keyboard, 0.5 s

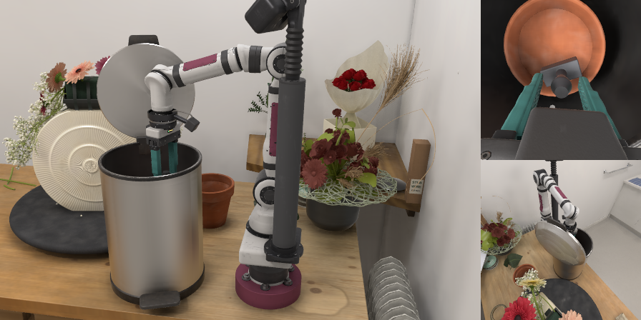R -178 479 1067, 0 100 0, 51 0 86, 48. Camera 772, 0 37 93, 100 -1 0

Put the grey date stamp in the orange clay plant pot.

> x48
